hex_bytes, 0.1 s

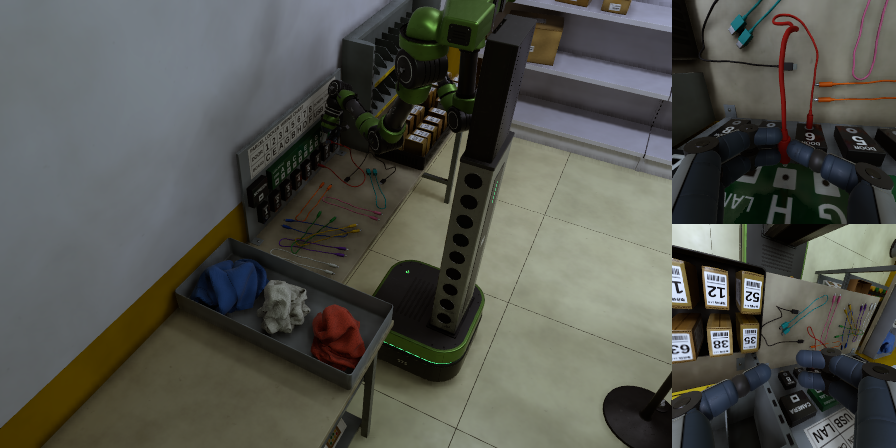R 323 1176 2114, -31 88 -36, -21 -43 -88, 24, tips 0 -21 129, 12 20 131, -12 20 131. L -13 1306 1963, 1 98 18, -56 15 -81, 4, tips 0 11 127, 12 -10 130, -12 -9 130. Base. Camera 1490, 1 67 74, 100 -1 0

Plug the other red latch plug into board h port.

800800800800800800CF68008008008008008008008008007ED8007F3800800800FFF800800800800800800800800800800800800
